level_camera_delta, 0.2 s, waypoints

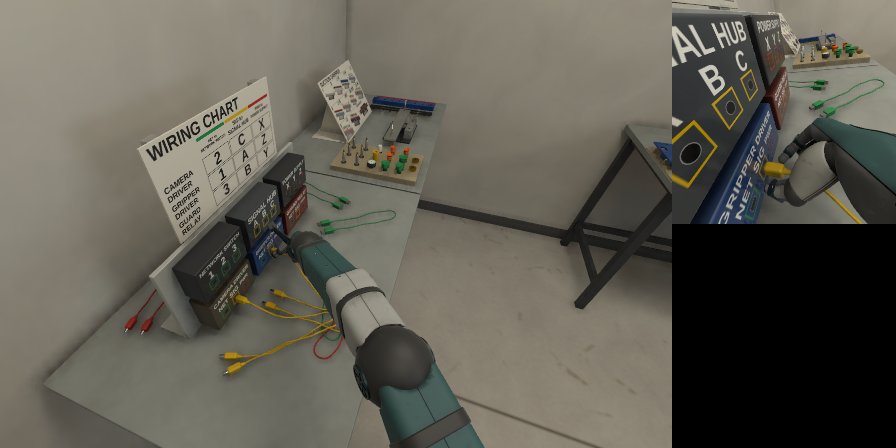R -166 660 633, -71 69 18, 45 24 86, 16, tips 16 25 124, 15 69 126, 7 43 69. Base. Head 46 41. Camera 710, 0 66 75, 100 0 0

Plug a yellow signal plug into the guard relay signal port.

R508493499500500500499t500500500i500500500m500499504 E500500
